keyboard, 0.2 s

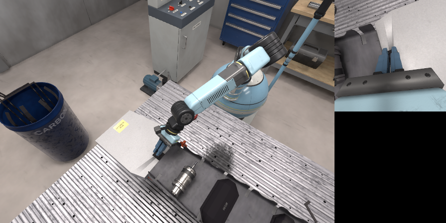R -41 796 343, -48 76 -44, -68 0 74, 10. Camera 836, 0 81 58, 100 0 0

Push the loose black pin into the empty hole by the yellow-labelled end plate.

> f7 w1 x10
